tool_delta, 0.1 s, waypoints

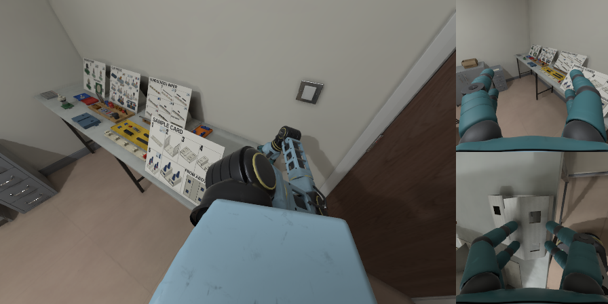R 172 582 543, -35 91 24, 76 42 -50, 42, tips 19 -29 132, 19 29 131, -19 29 131, -19 -29 131. L -421 124 -150, -48 7 88, 88 6 47, 112, tips 19 66 131, 19 -66 131, -19 -66 131, -19 66 131. Base. Head -80 44. Camera 641, 0 70 72, 100 0 0

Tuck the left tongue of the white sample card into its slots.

R500495500493500500499t500500500i500500500m500499500r500500500 L500500500501500500500t500500500r500500500 B500500500 E504500
